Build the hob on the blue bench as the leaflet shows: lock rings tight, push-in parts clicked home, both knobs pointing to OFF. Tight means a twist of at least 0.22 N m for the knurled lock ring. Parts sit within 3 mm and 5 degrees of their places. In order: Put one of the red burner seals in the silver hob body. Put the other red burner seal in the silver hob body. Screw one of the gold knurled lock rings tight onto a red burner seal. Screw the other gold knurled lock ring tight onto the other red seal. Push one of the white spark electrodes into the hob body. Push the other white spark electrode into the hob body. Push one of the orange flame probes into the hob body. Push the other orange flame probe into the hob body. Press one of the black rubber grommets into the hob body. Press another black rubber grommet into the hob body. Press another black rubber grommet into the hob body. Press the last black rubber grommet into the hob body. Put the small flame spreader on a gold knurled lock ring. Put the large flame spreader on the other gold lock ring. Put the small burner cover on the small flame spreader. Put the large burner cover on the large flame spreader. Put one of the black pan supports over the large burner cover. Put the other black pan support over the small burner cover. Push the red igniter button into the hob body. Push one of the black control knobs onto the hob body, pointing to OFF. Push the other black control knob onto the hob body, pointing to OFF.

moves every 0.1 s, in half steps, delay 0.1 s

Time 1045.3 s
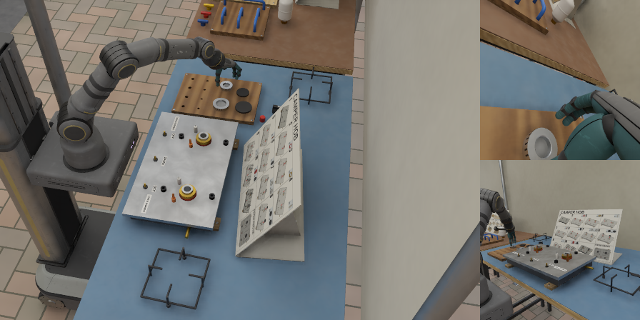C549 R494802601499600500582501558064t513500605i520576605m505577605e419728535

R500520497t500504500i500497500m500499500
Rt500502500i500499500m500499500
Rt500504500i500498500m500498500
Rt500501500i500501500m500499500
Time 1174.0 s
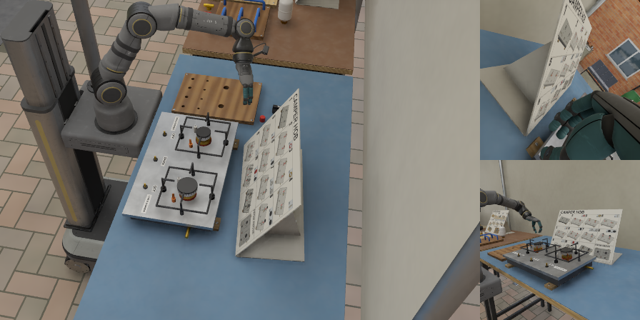C549 R513780556500599488508488401021t512523604i520556605m505556605e432724578

R552548540517484498500
R545560527514490499500
R540572517513494500500e539530496
R535580511510494500500
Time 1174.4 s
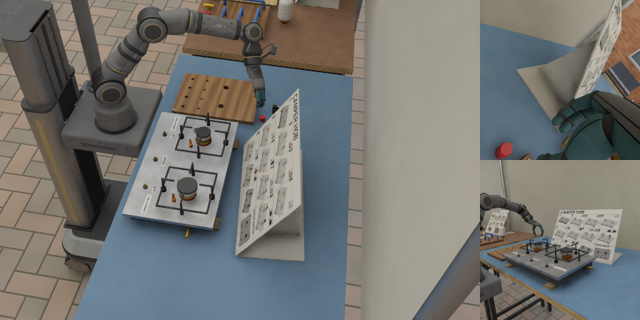C549 R522790563501600497515497401039t512514604i520565605m505565605e439729579

R526584506507496501500
R515580504
R506564499503498500500
R501542496
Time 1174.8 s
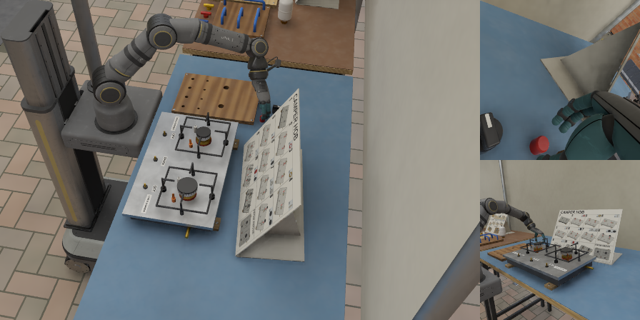C549 R526806564500600500517500402039t512514604i520565605m505565605e445734579

R498520496
R500508497
hold
hold
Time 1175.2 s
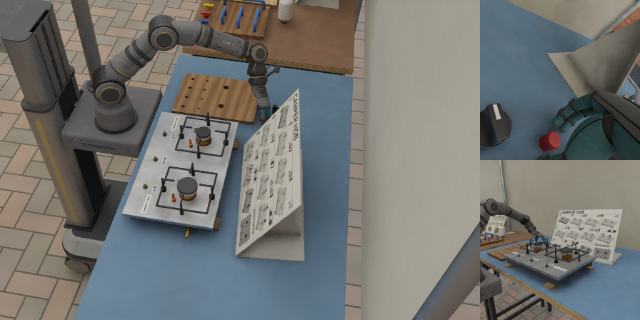C549 R526808564500600500518500402039t512514604i520565605m505565605e445735579

hold
R500502497t500503500i500497500m500497500
R498504496t500506500i500495500m500495500
R498506496i500495500m500495500
R500502497t500505500i500495500m500495500
Rt500504500i500495500m500495500
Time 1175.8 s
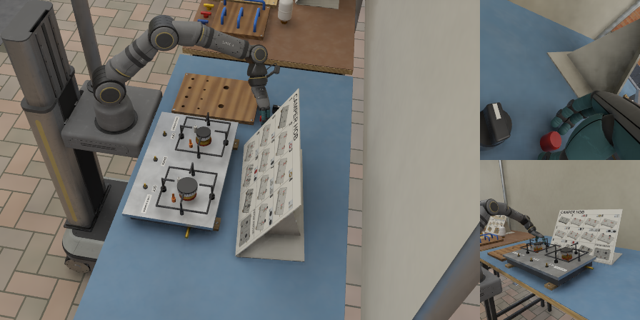C549 R526808563500600500518500402029t512519604i520560605m505561605e445735579

Rt500504500i500495500m500495500
Rt500504500i500495500m500495500
Rt500504500i500495500m500495500
Rt500504500i500495500m500495500
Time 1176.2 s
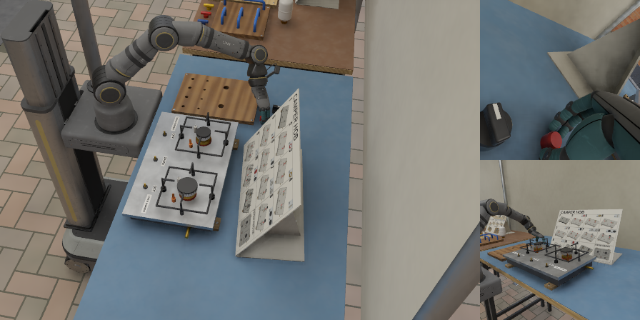C549 R526808563500600500518500402019t513523605i520554605m505555605e445735579

Rt500505500i500495500m500495500
Rt500500499i500494500m500499500
Rt500505499i499498499m500498499
Rt501512497i499496498m500496498
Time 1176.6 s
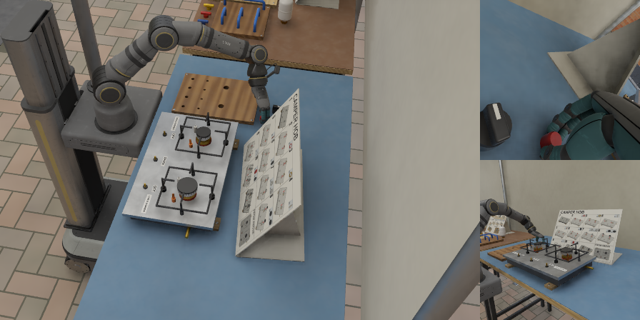C549 R526808563500600500518500402015t512523605i520550606m505552606e445735579

Rt502516495i499495497m500494497
Rt502512496i499496498
Rt501512496i499494498m500493497
Rt501511497
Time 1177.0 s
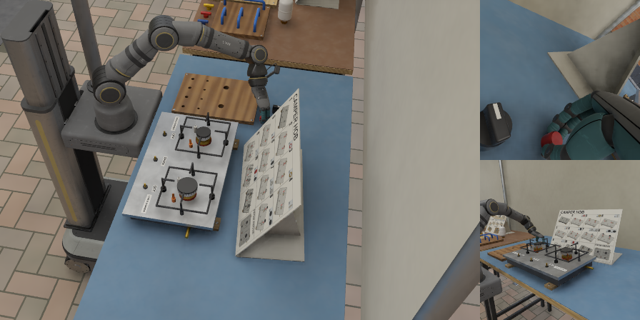C549 R526808563500600500518500402012t513526604i520550605m506552605e445735579

hold
hold
hold
hold
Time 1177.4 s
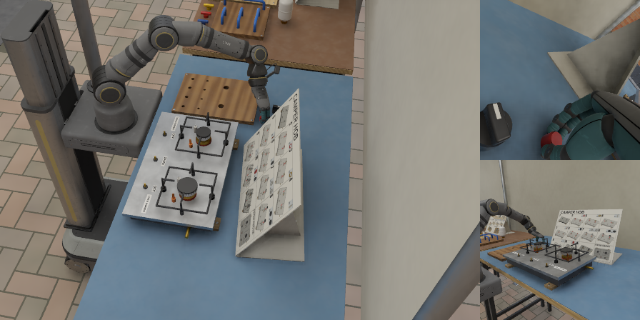C549 R526808563500600500518500402012t513526604i520550605m506551605e445735579

Re502500491
Re505500475
R500500497e508502462
Re507504457
Re508506455
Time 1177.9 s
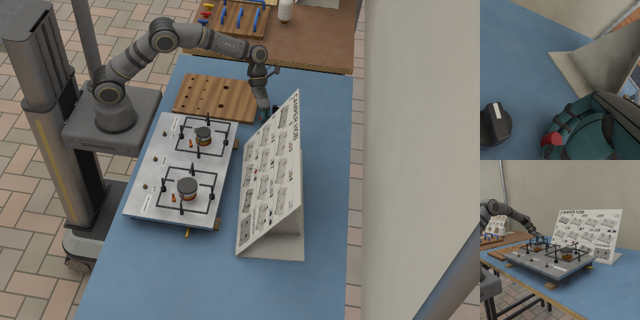C549 R526809563500600500518500402012t513526604i520550605m506551605e446735573

Re510506456
Re510508456
R500498500e509510458
R501488498e504508470
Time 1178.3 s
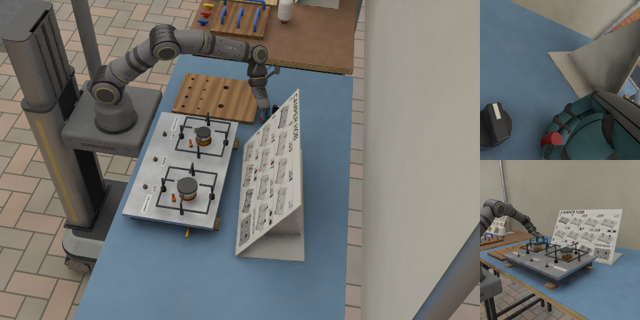C549 R526809563500600500518500402012t513526604i520550605m506551605e448737565

R500476497i499496499
R497454497
R487436497
R471426492500498500500
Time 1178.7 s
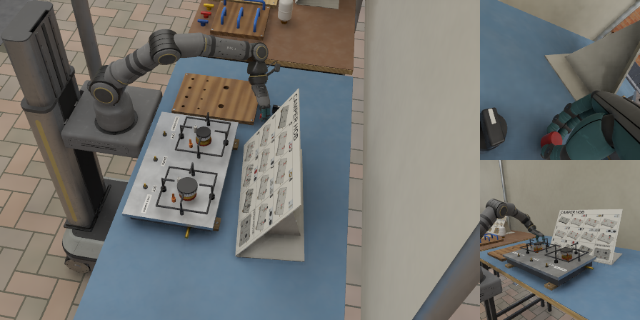C549 R526803563500600500518500402012t513526604i520550605m506551605e446735564

R456426484500496500500
R445428478500494500500t501513496i499495498m499493497
R439428476500494500500t502514496i499494498m499492497
R441430475499494502500t502516495i499493498
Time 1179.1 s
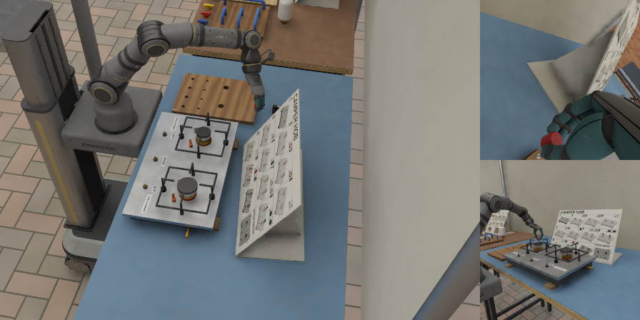C549 R518790560501600500520500402012t513526604i520550605m506551605e434725563

R442434476500494503500t502517495
R440442472500492503500m499491496
R437452466502492501500
R433468455500490500500
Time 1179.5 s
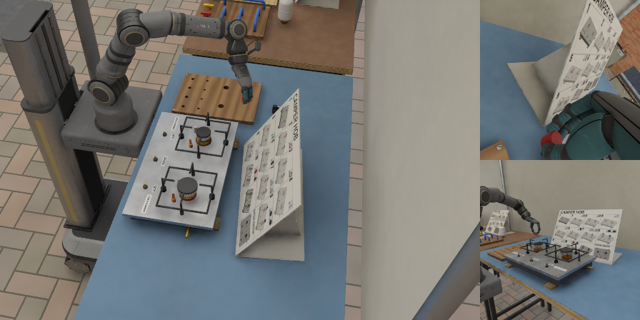C549 R506778556501600500525500403011t513527604i521550605m505551605e420717564

R431480449500488500500
R429490442499486502500
R429494442499486502500
R429498442500488503500
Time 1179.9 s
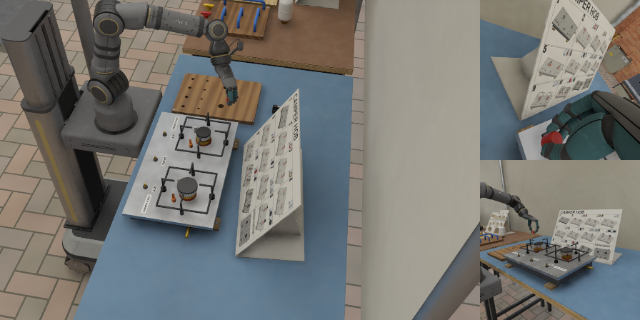C549 R494775547501600500533500405011t513527604i521550605m505551605e403714570

R429498442502488501500
R429498442500488500500
R429496439500486500500
R429496439499486502500
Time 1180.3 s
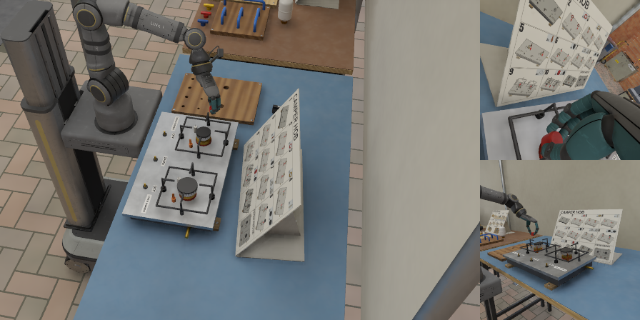C549 R480774536501600500540500409011t514527604i521550605m505551605e390714576

R429498439499486502500t500515494i498492497
R429500442499488502500
R430500443502488501500
R432500441502488501500
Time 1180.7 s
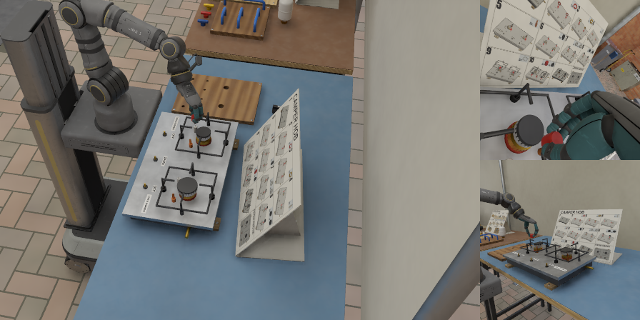C549 R467774525500600500548500412011t513527604i520550605m505551605e381717580

R431502439500486500500
R430506440499488502500
R429512445499490502500
R431516446499494502500
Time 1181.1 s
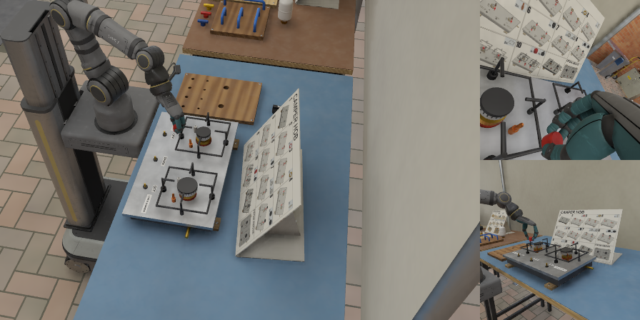C549 R452775513500600501556500417011t513527604i520549605m505551605e374719581

R435524447e492504509
R447534454e507498511
R461544463e513496506
R477542478e511496499
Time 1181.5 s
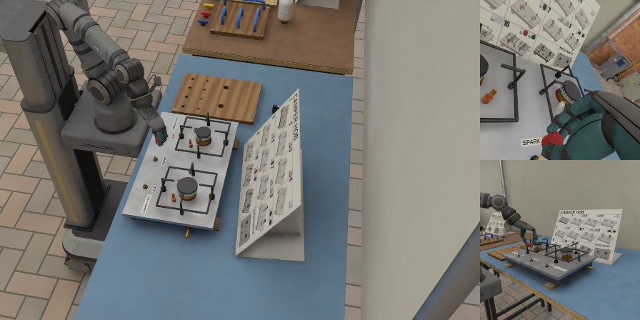C549 R442780506500600500557500418011t513527604i520549605m505551605e373720582

R489534488
R497520497t501513496i499494498m500492496
R501510498t500510497i499495498m500493497
hold
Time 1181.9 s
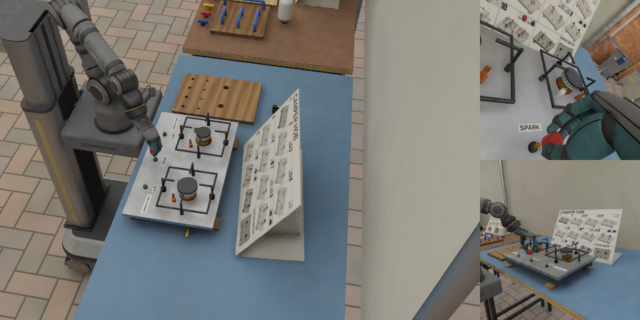C549 R440785504500600500557500418011t513527604i520549605m505551605e374719582

hold
Ri499496499
hold
hold
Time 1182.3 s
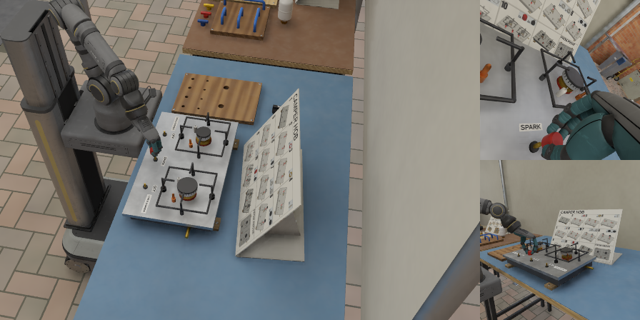C549 R440786504500600500557500418011t512526604i520549605m505551605e374719582

R501504498
R503508497503500500500
R505512497
R505512497
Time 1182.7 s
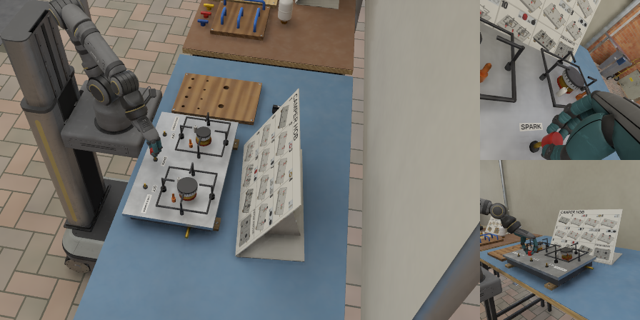C549 R440787503500600501557501418011t512526604i520549605m505551605e375719581

R504510498502500501500
R503508500
R503506500
hold
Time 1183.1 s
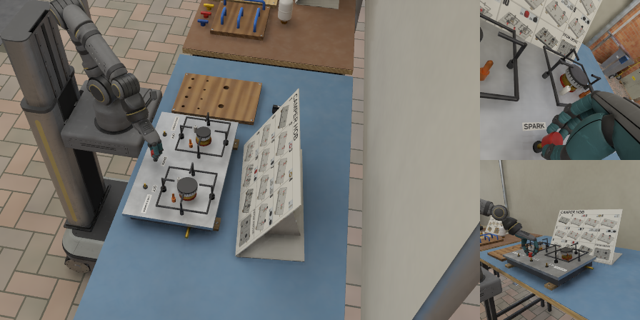C549 R441788503500600502557502418011t512526604i520549605m505551605e376718580

R501502498
hold
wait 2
R503502500
hold
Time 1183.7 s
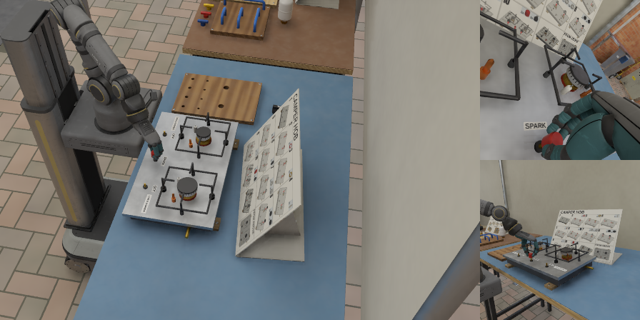C549 R441789503500600502557502418011t512526604i520549605m505551605e376718580

R503504500
R501504498
R501506498
hold
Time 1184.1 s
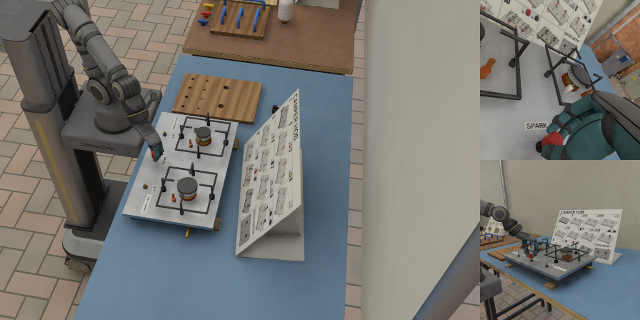C549 R441790503500600502557502418011t512526604i520549605m505551605e376718580

R501504498
R501504498
R501506498
R501506498
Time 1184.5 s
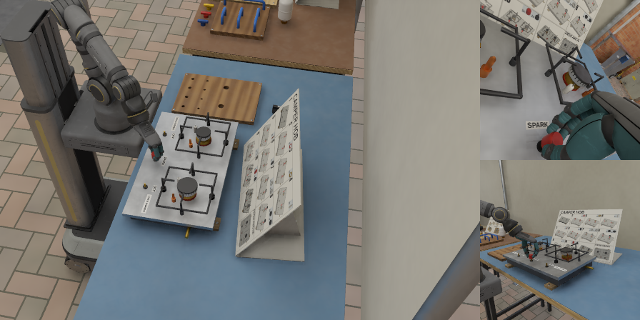C549 R441790503500600502557502418011t512526604i520549605m505551605e377718580

R501506498
R501506498
R501506498
R501506498
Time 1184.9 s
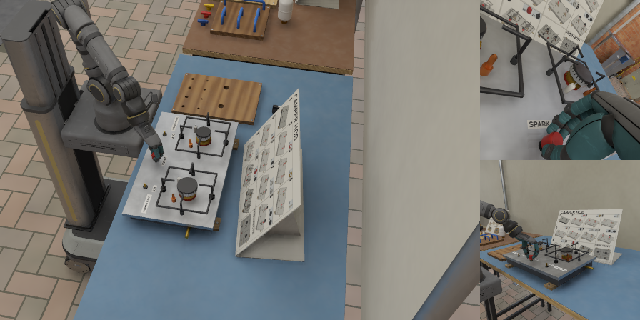C549 R441792503500600502557502418011t512526604i520549605m505551605e377718579

R501506498
R501506498
R501506498
hold
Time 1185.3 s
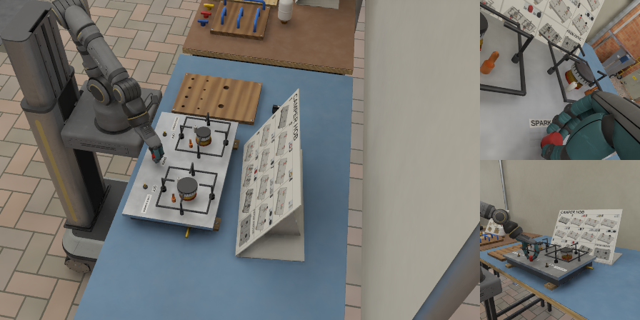C549 R441792503500600502557502418011t512526604i520549605m505551605e378717579

Rt501512497i499495498
R501500498t501514496i498494498m500492497
hold
Rt501515495
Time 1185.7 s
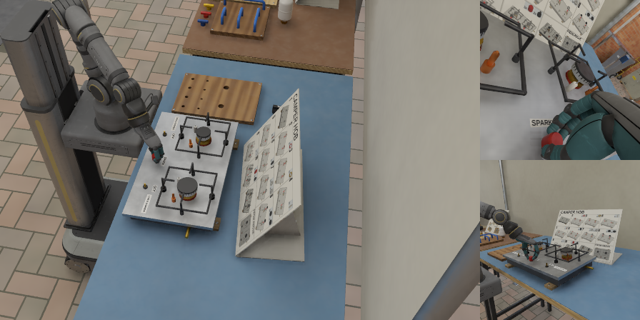C549 R441793503500600502557502418012t512526604i520549605m505551605e378717579

Ri499494498
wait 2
Rt500511497i499496498m500494497
R501502498
R501506498
R501508498
R501510498t501513496
Rt501514496i500495499m500493498
Rt501516495i499494499
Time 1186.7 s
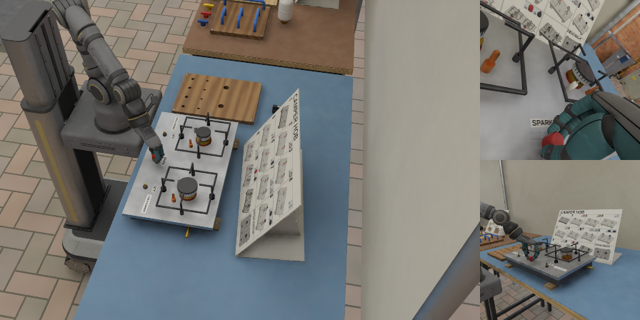C549 R441793503500600501557501418011t513526604i520549605m505550605e378717579

R500506500t501517494m500492497
Ri499494498
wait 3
R501504498
R500500500
R501498498
R501498498
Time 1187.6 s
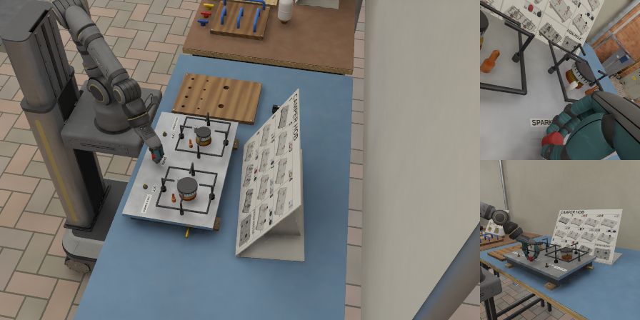C549 R441793503500600502557501418011t513526604i520549605m506551605e378718579

R501496498t500514496i499495498m499493497
Rt500511497i499496499m499494498
hold
Rt500513496i499495498m500493497
Rt501515495m500492496
Rt501517495i498493498m500491496
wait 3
